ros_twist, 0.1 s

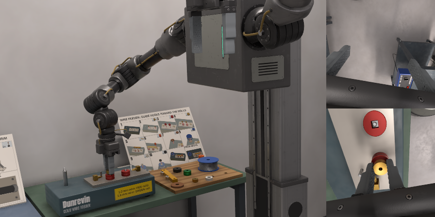R 380 -401 893, 0 0 -100, -21 98 0, 23. L 411 482 1386, 0 0 -100, 0 100 0, 110. Base. Camera 849 1226 1417, -40 -90 -17, -91 41 -5

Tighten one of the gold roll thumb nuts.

right_twist: {linear: {x: 0.000, y: 0.000, z: 0.000}, angular: {x: -0.01, y: 0.00, z: -2.16}}
right_gripper: {position: 0.000}
left_twist: {linear: {x: 0.000, y: 0.000, z: 0.000}, angular: {x: 0.00, y: 0.00, z: 0.00}}
left_gripper: {position: 0.110}
cmd_vel: {linear: {x: 0.000, y: 0.000}, angular: {z: 0.00}}
